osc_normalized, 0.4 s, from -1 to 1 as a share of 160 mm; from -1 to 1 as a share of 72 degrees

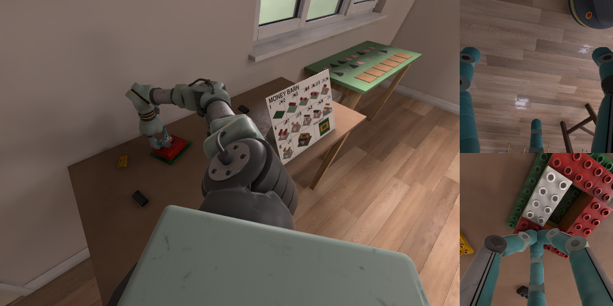R 468 -585 823, 2 -1 -100, -95 30 -2, 0, tips 0 -6 145, 5 4 145, -7 5 146. L 48 610 1083, 0 0 -100, 0 -100 0, 142, tips 0 82 147, 71 -41 147, -71 -41 147. Base. Head -78 47. Camera 37 -73 1404, 14 -67 -73, -98 -21 0

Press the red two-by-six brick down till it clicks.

[0.010, -0.006, 0.156, 0.000, 0.000, 0.000, 1.00, 0.000, 0.004, 0.010, -0.005, -0.028, 0.002, 0.000, 0.000, 0.000, 0.009, -0.008, 0.004, 0.000, 0.000, 0.000, -1.00, 0.000, 0.000, 0.000, 0.000, 0.000, 0.000, 0.000, 0.000, 0.000, 0.000, 0.000, 0.000, 0.000, 0.000]
